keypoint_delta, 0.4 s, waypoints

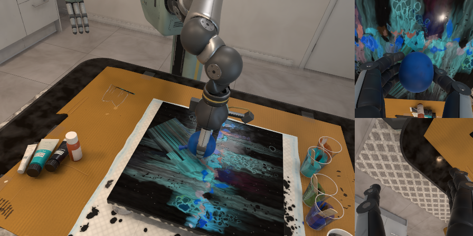R -360 444 1031, 0 100 -1, 48 0 -88, 126, tips 0 -75 145, 23 74 147, 0 74 147, -23 74 147. L 121 493 465, 0 100 0, -29 0 -96, 48, tips 0 38 145, 23 -26 147, 0 -28 147, -23 -27 146. Camera 641, 7 66 75, 99 -10 0

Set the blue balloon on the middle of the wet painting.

R500500500 L511519493502500503500501495t500498500i500500500m500501500r500501500
